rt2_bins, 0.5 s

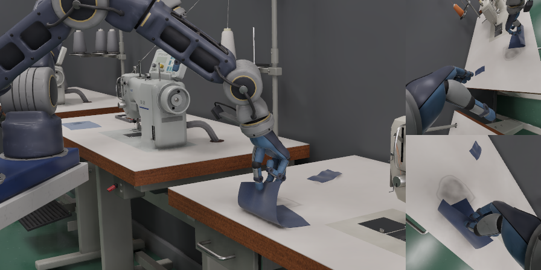R 787 -5 823, -20 -19 -96, 69 67 -28, 0, tips 18 38 103, 18 50 106, 3 49 105, -9 31 49. L 573 280 1035, 0 0 -100, -100 0 0, 81, tips 13 10 103, 18 -89 104, 3 -89 105, -11 -90 102. Camera 1007 -1174 1149, -27 94 -18, 96 27 -3

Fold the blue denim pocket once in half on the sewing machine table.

0 148 130 121 128 159 92 255 128 128 128 128 128 128 128 128 128 128 128 128 128 128 128 128 128 128 0 128 128 128 128 128 128 128 128 128 128 128 128
